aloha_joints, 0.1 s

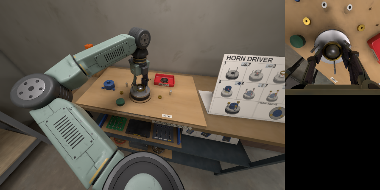R joints -60 108 72 106 67 101 -92, 667 22 86, 0 0 -100, 65 -76 0, 57. Torso joints 555. Base. Camera 237 1 438, 71 1 -70, 2 -100 0
[-1.046, 1.892, 1.255, 1.854, 1.166, 1.767, -1.601, 0.48, 0.555, 0.000, 0.000, 0.000]

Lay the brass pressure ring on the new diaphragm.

[-1.048, 1.891, 1.256, 1.855, 1.168, 1.767, -1.600, 0.59, 0.555, 0.000, 0.000, 0.000]
